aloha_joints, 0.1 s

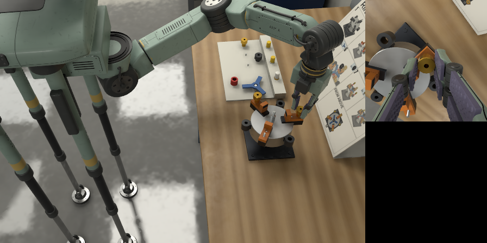R joints -24 107 75 79 -105 -107 74, 752 -172 159, 0 0 -100, 71 -70 0, 23. Torso joints 605. Base. Camera 409 -854 1009, 1 61 -79, 100 -6 -4
[-0.415, 1.871, 1.310, 1.382, -1.832, -1.871, 1.300, 0.19, 0.605, 0.000, 0.000, 0.000]

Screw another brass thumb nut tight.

[-0.413, 1.856, 1.296, 1.381, -1.815, -1.884, 1.815, 0.11, 0.606, 0.000, 0.000, 0.000]
